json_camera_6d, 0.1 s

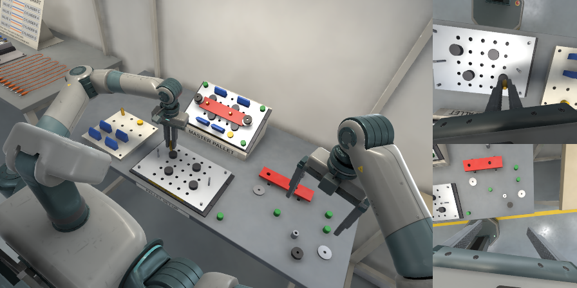R 243 165 653, -9 70 71, 69 55 -46, 128. L -184 2 1064, -10 70 71, -96 -27 13, 15. Base. Camera 867, 9 -70 -71
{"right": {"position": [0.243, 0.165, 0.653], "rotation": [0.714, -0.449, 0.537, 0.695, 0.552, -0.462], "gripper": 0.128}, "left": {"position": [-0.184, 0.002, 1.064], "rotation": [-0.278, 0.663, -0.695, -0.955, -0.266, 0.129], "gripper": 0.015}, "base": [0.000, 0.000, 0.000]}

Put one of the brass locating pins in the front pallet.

{"right": {"position": [0.244, 0.166, 0.653], "rotation": [0.714, -0.450, 0.537, 0.695, 0.552, -0.461], "gripper": 0.128}, "left": {"position": [-0.136, 0.043, 1.032], "rotation": [-0.279, 0.662, -0.695, -0.956, -0.263, 0.133], "gripper": 0.000}, "base": [0.000, 0.000, 0.000]}
